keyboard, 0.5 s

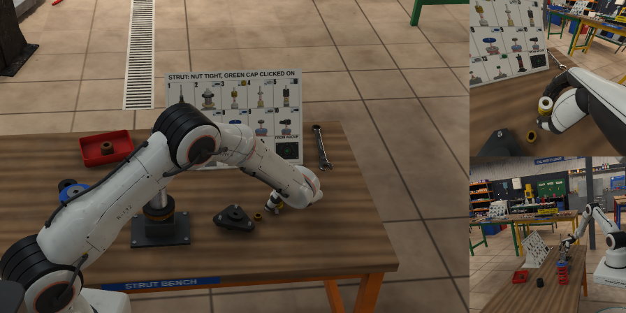R 149 1132 1210, -36 89 29, 63 0 78, 54, tips 22 28 177, 34 104 178, 9 104 178, -14 57 94, -30 55 84. Base. Camera 1861, 1 63 78, 100 -2 0

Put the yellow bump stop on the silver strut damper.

> d1 x11 thumb 0 5 0 index 0 -5 0 middle 0 -6 0
